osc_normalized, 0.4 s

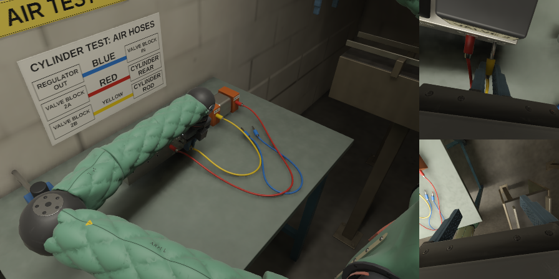R 739 -624 375, 0 1 -100, 0 -100 -1, 110. L 763 20 53, 26 3 -96, 13 -99 0, 14. Camera 102 510 783, 57 -50 -65, -66 -75 0

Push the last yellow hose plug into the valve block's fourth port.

[0.001, 0.001, 0.000, 0.000, 0.000, 0.000, -1.00, 0.118, 0.020, -0.007, 0.000, 0.000, 0.000, 1.00]
